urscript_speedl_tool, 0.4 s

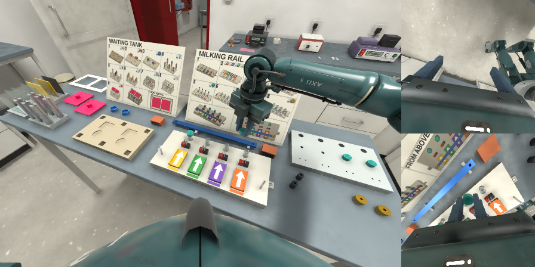R 139 354 368, 1 100 0, 62 0 -79, 24. L -472 266 106, 0 100 0, 98 0 -19, 110. Base. Head 0 45. Camera 472, 0 71 70, 100 0 0

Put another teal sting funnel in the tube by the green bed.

speedl(in_tool([-0.163, -0.157, -0.009, 0.00, 0.00, 0.00]), a=5) # right
rq_move(214) # right
speedl(in_tool([0.000, 0.000, 0.000, 0.00, 0.00, 0.00]), a=5) # left
rq_move(0) # left
set_base([0.000, 0.000, 0.000])
set_head([0.00, 0.00])
